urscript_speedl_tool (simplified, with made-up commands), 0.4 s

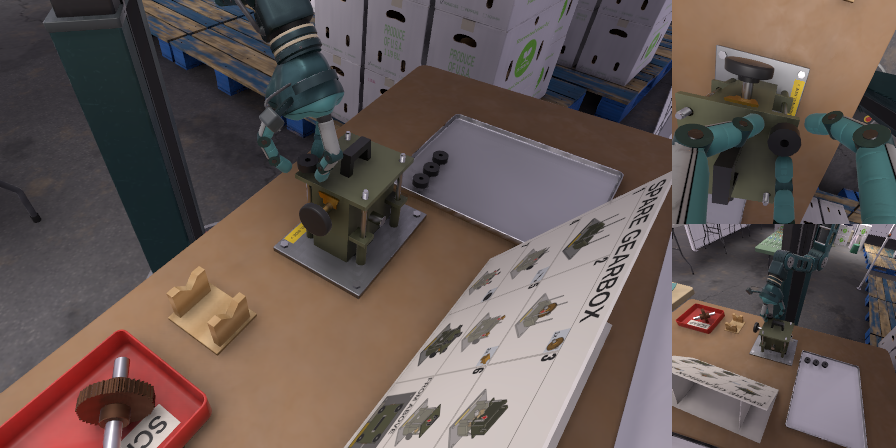R -37 406 537, 0 100 -1, -62 1 79, 46, tips 0 -31 152, 27 16 152, -27 16 152. Base. Camera 571, 1 70 71, 100 -1 0

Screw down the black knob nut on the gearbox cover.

speedl(in_tool([0.000, 0.000, -0.024, -0.01, -0.02, -0.60]), a=5)
rq_move(176)
set_thumb([0.000, 0.000, 0.000])
set_index([0.000, 0.000, 0.002])
set_middle([0.001, -0.002, 0.003])
set_base([0.000, 0.000, 0.000])
